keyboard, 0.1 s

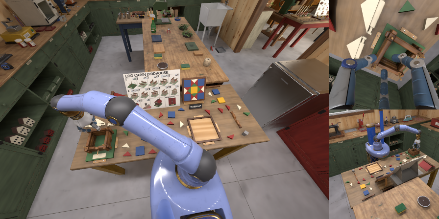R -438 620 298, -1 100 3, 12 3 -99, 41, tips 0 -28 147, 25 14 147, -24 14 146. Base. Head -8 55. Camera 769, 0 82 57, 100 0 0

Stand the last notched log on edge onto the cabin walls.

> a1 r1
